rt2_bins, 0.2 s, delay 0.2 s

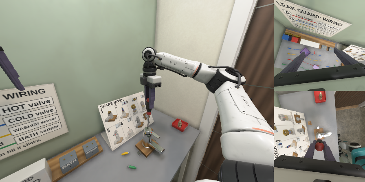R 405 -436 312, -1 -4 -100, -94 35 0, 31. L 567 64 458, 31 -8 -95, 33 -93 19, 128. Base. Camera 136 -66 552, 66 -67 -33, -71 -70 0

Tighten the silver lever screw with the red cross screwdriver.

0 128 128 129 128 128 191 255 128 128 128 128 128 128 0 128 128 128
